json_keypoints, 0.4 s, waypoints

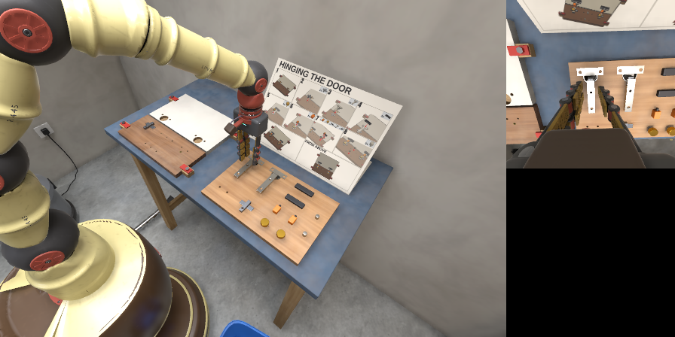R 570 -131 48, 0 0 -100, 0 -100 0, 32. Base. Camera 127 -486 642, 52 40 -76, 63 -78 2
{"arm": {"points": [569.4, -131.5, 167.6, 569.4, -105.1, 47.7, 569.6, -157.1, 47.5]}, "base": [0.0, 0.0, 0.000]}

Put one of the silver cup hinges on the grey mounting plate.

{"arm": {"points": [570.9, -131.9, 143.4, 571.1, -105.5, 23.4, 571.2, -157.5, 23.3]}}
